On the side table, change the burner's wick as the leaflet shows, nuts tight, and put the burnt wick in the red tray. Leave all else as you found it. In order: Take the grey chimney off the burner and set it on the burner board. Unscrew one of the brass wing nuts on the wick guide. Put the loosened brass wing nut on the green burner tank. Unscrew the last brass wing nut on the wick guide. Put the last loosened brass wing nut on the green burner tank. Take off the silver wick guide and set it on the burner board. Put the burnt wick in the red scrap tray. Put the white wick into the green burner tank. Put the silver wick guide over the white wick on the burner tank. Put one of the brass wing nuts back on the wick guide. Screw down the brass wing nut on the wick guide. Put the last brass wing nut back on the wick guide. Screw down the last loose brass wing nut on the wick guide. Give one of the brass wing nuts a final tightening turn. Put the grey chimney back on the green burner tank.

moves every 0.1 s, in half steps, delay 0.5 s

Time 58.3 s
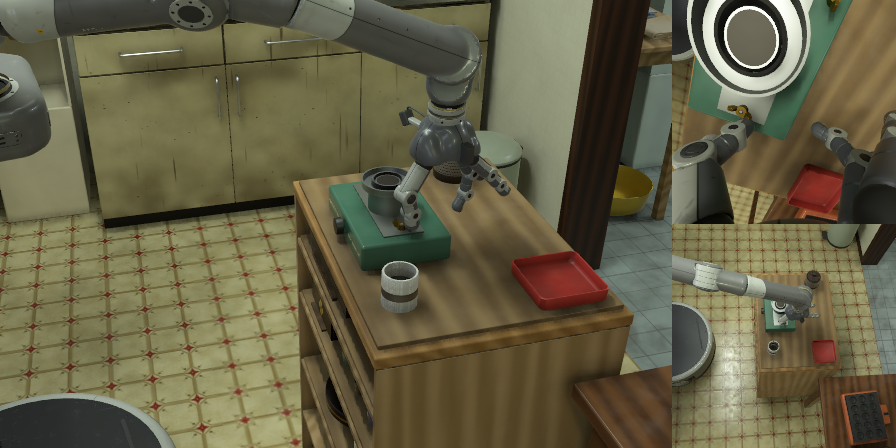C531 R541675563499600507582497557077t500448676i530625657m500548678r470625657e449574541

R438494528t500498500
R459512519
R488528507
R502528499
R500516497
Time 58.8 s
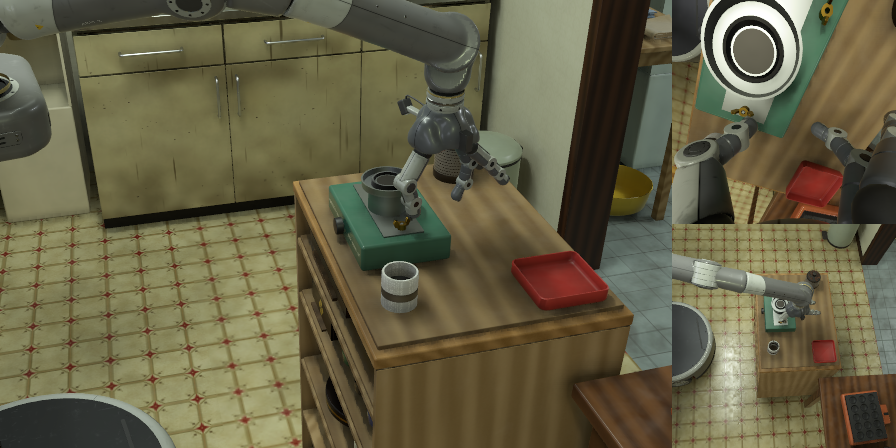C531 R536670565499600507582497556073t500452676i530625657m500548678r470625657e447566539

R496504488
R496502478
R502500473
R508500474
R514500476
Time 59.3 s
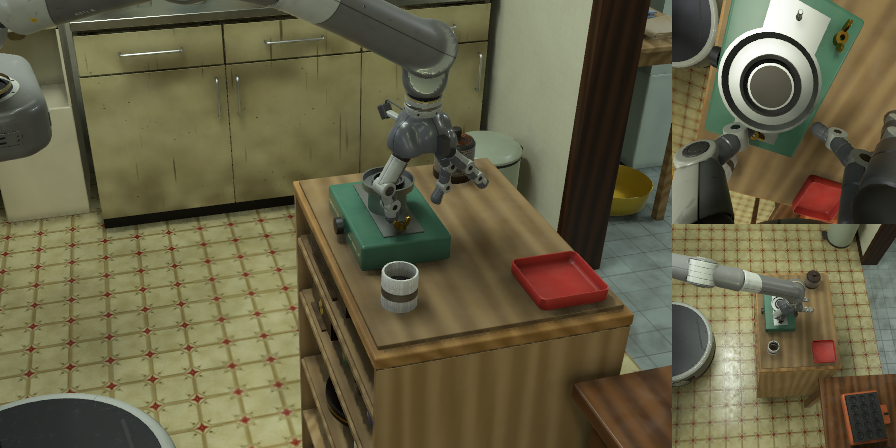C531 R531675567499600507583497556074t500450676i530625657m500548678r470625657e446563537

R520500480t500499500
R526500488
R528498496
R526500505t500502500
R526500510
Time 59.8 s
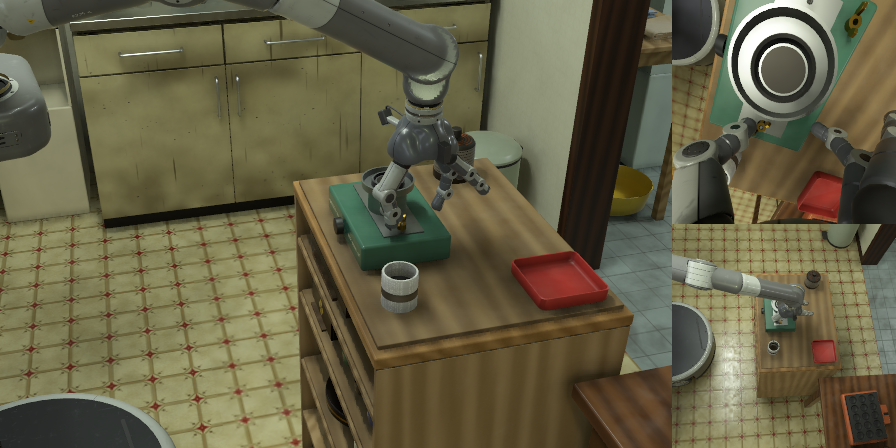C531 R532675561499600507583497556075t500449676i530625657m500548678r470625657e446564535

R520500520t500503500
R514498522t500504500
R507500515
R502500506t500504500
hold
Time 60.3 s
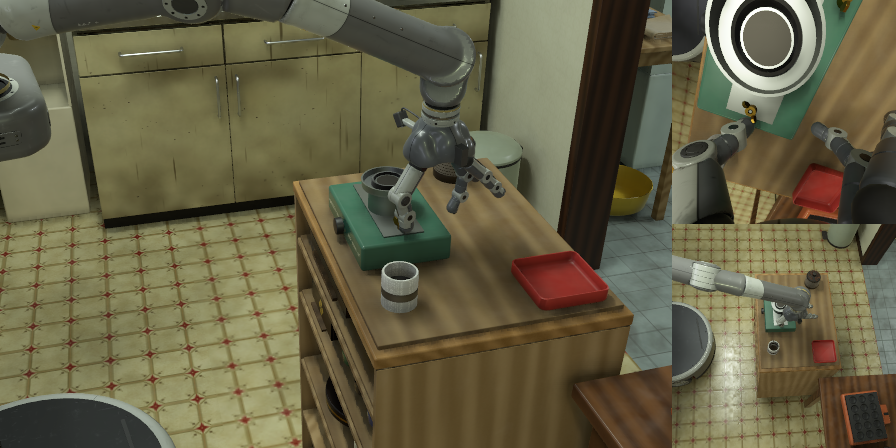C531 R539675560498600507583497556077t500447676i530625657m500548678r470625657e449572539

Rt500503500
hold
hold
hold
R499482498
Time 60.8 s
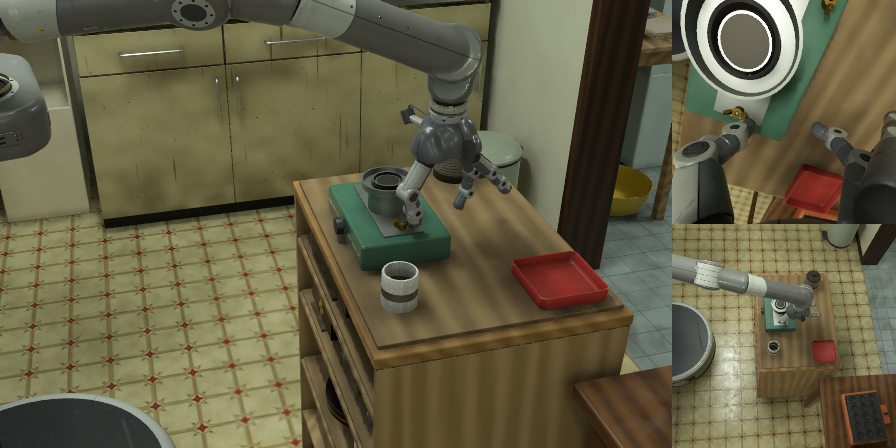C531 R541675563499600507582497557075t500450676i530625657m500548678r470625657e450574542

R493466498t500501499e492476486
R466470511t500500499
R440488527t500498500
R450506527
R477524510
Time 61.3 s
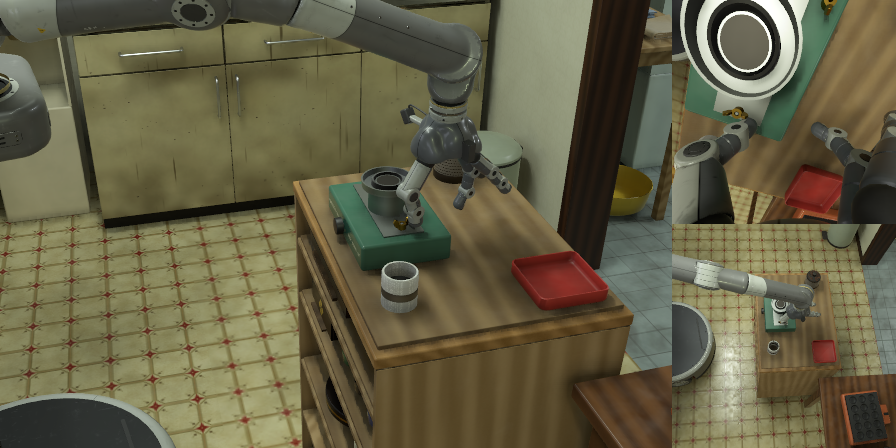C531 R541673563499600507582497557073t500452676i530625657m500548678r470625657e449573542

R497530500
R503522498
R498508491
R495502481
R499500473
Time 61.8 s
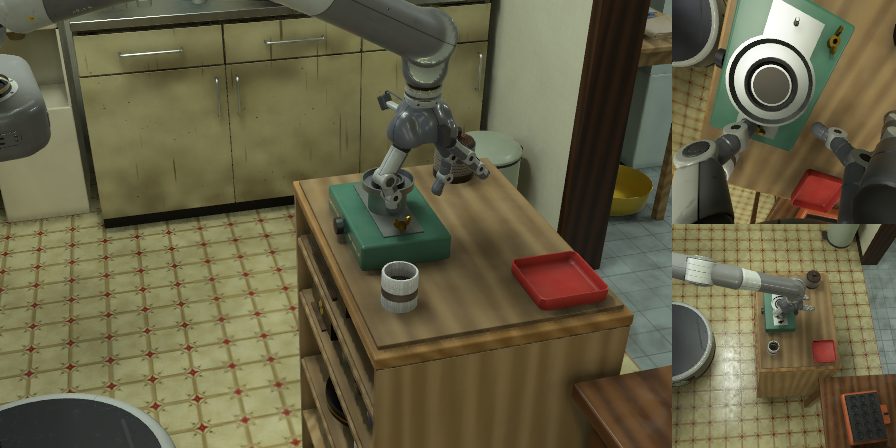C531 R531672568499600506582497556074t500451676i530625657m500548678r470625657e445562537

R505500474
R512500476t500499500
R518500478
R523498484
R528498493
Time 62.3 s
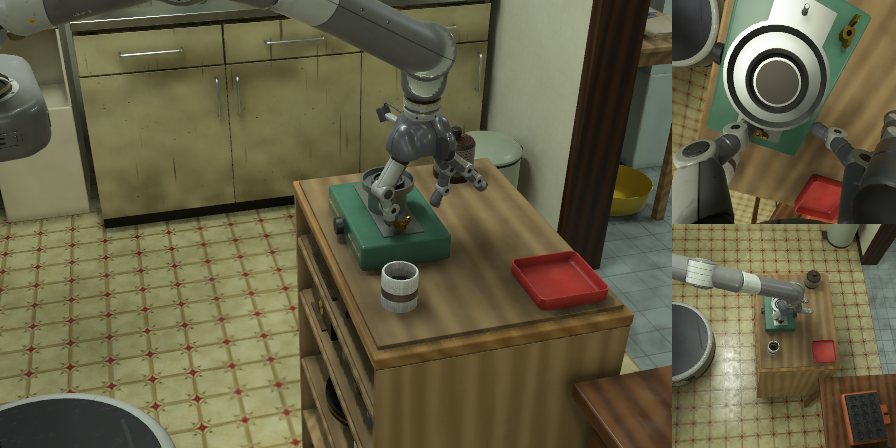C531 R531675565499600507582497556074t500451676i530625657m500548678r470625657e446563536

R528500503
R526500510
R521500517
R516500521t500503500
R509500518
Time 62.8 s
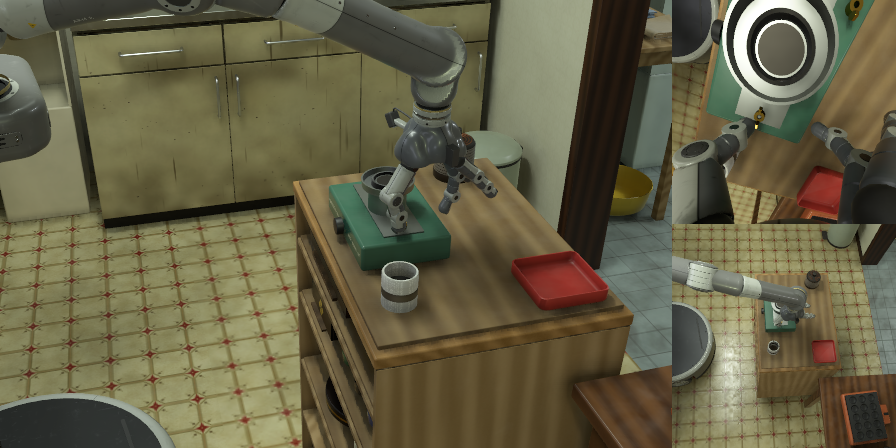C531 R535674559499600507583497556077t500448676i530625657m500548678r470625657e446566535

Rt500504500
R500486500
R498468497
R476468508
R446484525t500499500e478438469
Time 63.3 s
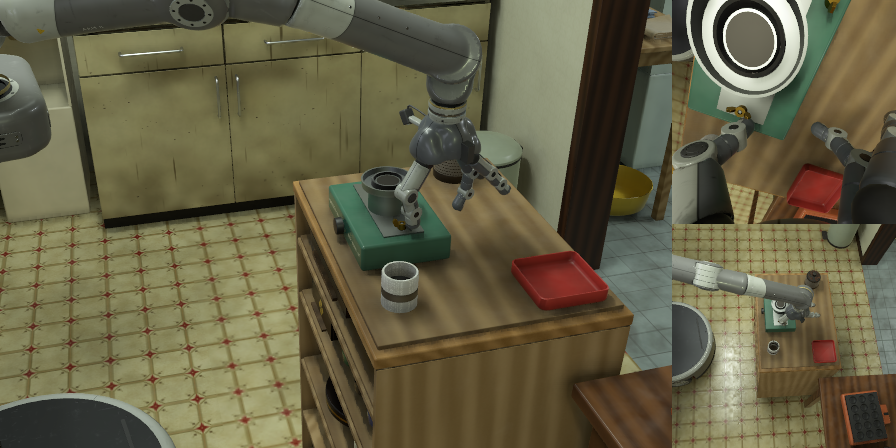C531 R541675563499600507582497557077t500448676i530625657m500548678r470625657e449573541

R442500527e479448470
R470518513e493484488
R492530503
R500526500
R499512493
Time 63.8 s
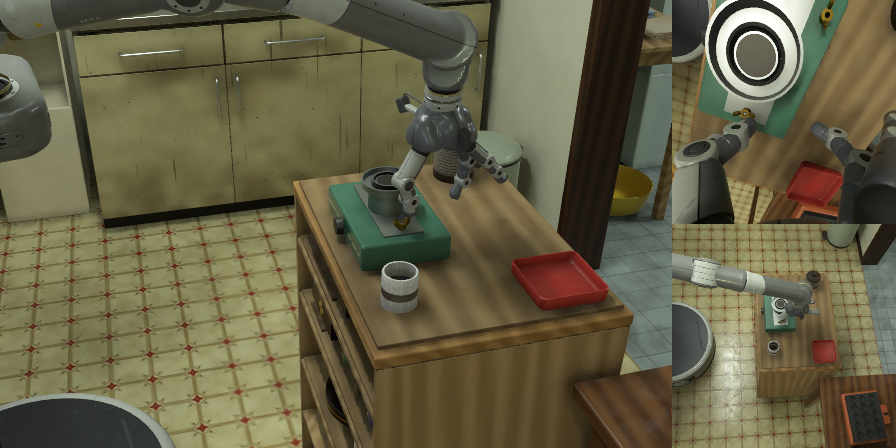C531 R535669566499600507582497556074t500451676i530625657m500548678r470625657e447565538

R496504482
R499500476
R505500474
R510500474
R514500476
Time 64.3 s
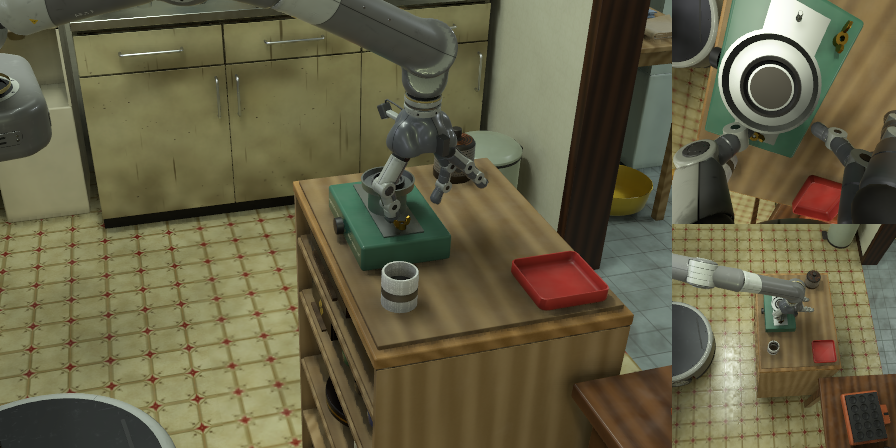C531 R531674567499600507583497556075t500450676i530625657m500548678r470625657e446564536

R521498481
R527498489
R527500499
R526500508
R524500514t500502500
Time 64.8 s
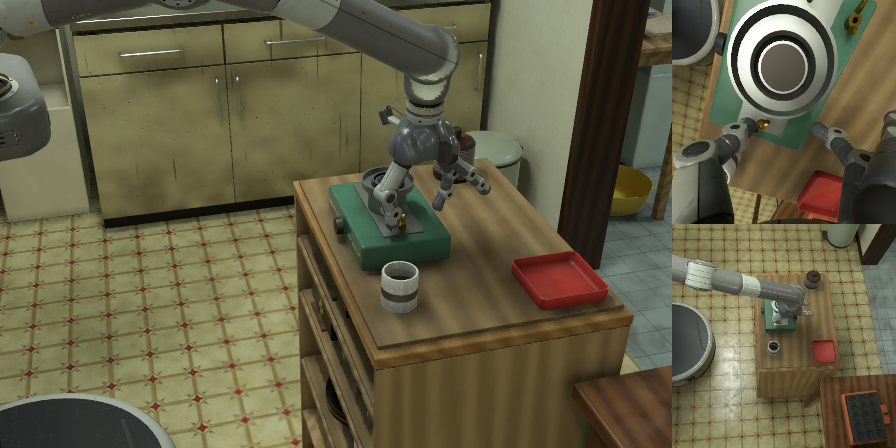C531 R532675562499600507583497556075t500449676i530625657m500548678r470625657e446564534

R519500521t500503500
R512500521
hold
R501490502
R499474493t500500499
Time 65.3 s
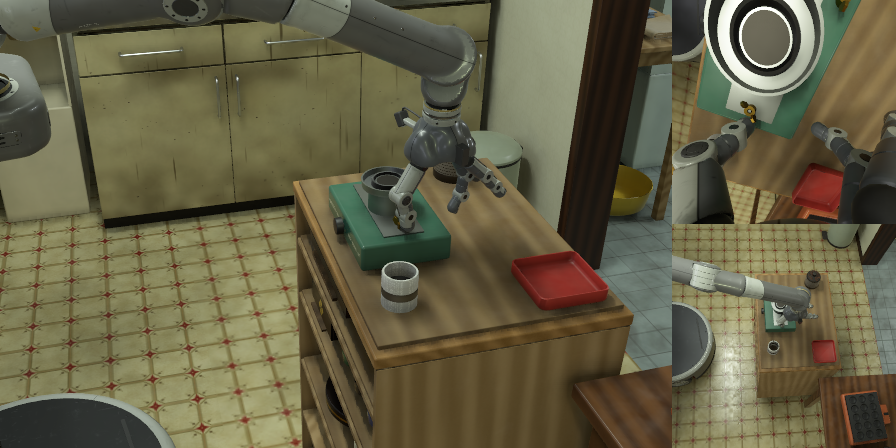C531 R539674560498600507583497556077t500448676i530625657m500548678r470625657e448571537

R486468501t500499500
R455478520t500499500
R438494531
R458514520
R486528505
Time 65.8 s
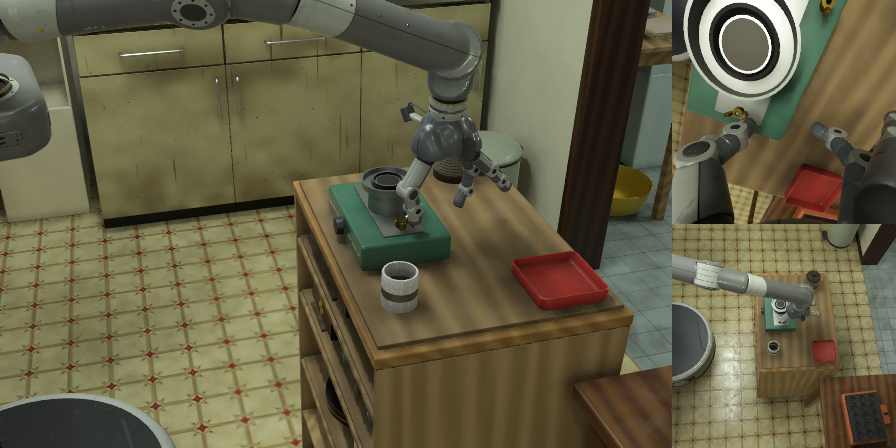C531 R541672563499600507582497556074t500450676i530625657m500548678r470625657e449572541

R502528499
R502516499
R497504490e499506486
R497500480
R500500474
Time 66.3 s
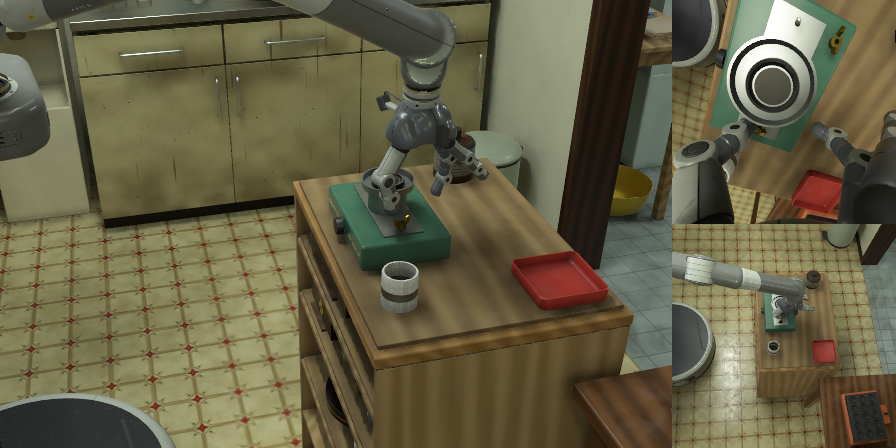C531 R531672567499600506583497556075t500449676i530625657m500548678r470625657e446562537

R504500476
R510500480
R512500483
R507500489
R503494498
